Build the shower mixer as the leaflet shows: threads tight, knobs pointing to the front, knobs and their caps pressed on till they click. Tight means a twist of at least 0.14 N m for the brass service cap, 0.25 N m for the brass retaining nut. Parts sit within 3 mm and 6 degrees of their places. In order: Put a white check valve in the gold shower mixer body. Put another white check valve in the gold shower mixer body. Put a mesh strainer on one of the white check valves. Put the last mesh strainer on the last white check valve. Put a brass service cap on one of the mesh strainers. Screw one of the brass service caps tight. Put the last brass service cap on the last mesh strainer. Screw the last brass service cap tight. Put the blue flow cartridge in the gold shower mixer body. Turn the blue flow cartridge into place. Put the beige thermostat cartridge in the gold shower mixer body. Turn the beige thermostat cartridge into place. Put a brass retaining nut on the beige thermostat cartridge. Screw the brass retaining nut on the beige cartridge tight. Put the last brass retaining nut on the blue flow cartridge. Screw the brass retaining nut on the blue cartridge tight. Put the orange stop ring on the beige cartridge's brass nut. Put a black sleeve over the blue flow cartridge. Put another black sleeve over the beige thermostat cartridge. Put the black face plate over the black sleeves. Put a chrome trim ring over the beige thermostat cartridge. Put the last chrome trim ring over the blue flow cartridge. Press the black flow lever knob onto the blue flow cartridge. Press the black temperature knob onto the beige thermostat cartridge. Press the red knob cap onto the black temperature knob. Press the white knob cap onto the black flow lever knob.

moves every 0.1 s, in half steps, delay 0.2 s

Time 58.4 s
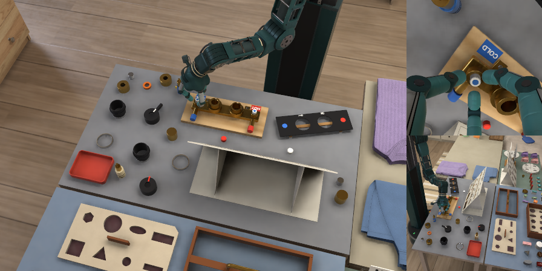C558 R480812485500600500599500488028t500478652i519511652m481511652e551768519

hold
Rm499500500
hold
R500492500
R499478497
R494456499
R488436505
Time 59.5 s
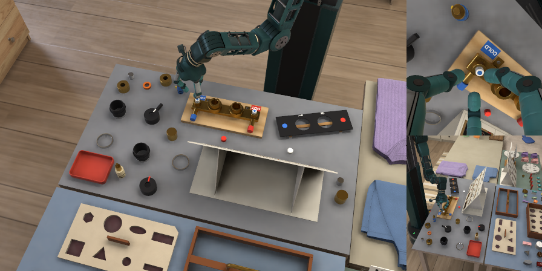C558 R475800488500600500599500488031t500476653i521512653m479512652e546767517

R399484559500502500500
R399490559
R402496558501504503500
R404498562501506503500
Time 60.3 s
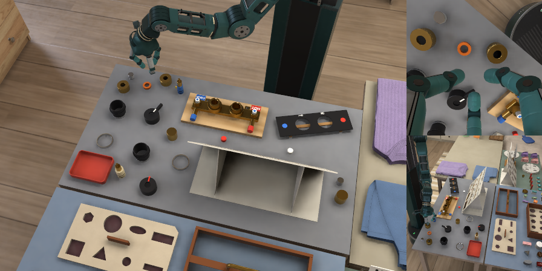C558 R435796512501600500599499485031t500476653i521512653m479512652e517755520

R424496540501504503500
R448496528
R470498514
hold
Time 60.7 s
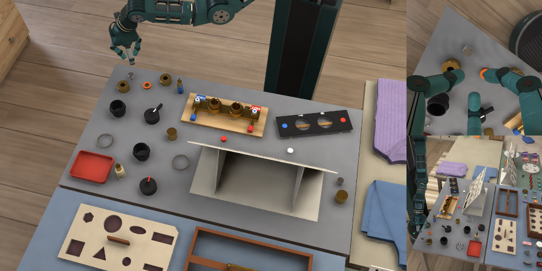C558 R417795522501600500598499482031t500476653i521512653m480512652e501742524

hold
R501500498
hold
R500504500
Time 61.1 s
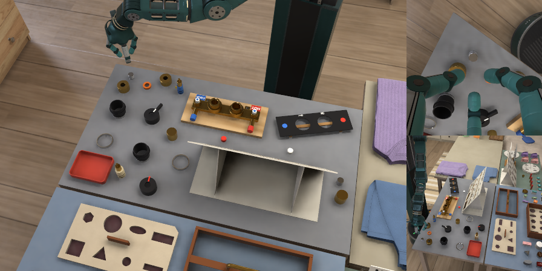C558 R415795524500600500598500482031t500476653i521512653m480512652e498738524

R500516500e500514500
R502534501e500532500
R502548501e500542500
R500550500e500542500
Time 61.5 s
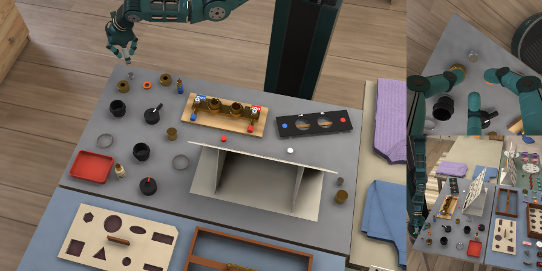C558 R415798524500600500598500482031t500476653i521512653m480512652e498739524

R498546499e498540499
R500542500e498542499
R500540500e500542500
R501540498e500542500
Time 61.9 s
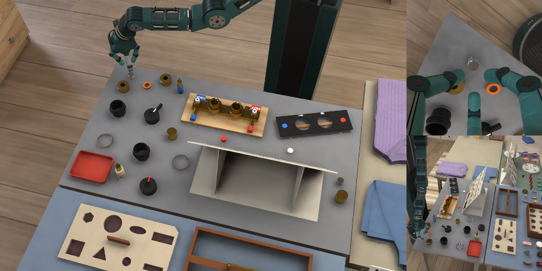C558 R415808524500600500598500482031t500476653i521512653m480512652e498747524

R501532498e500542500
R500516500e500532500
hold
hold
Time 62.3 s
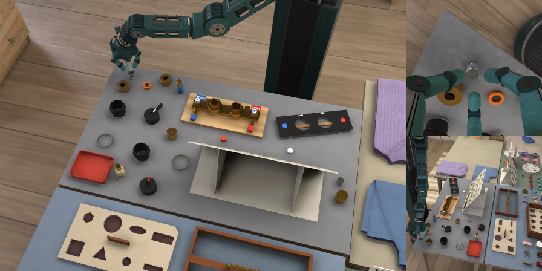C558 R415815523500600500598500482031t500476653i521512653m480512652e498756524

hold
hold
R501506498
R499510497
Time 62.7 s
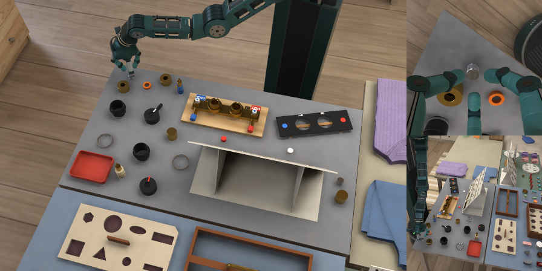C558 R415815524500600500598500482031t500476653i521512653m480512652e498758524

R499518497
R499520497
R501524498
R500524500
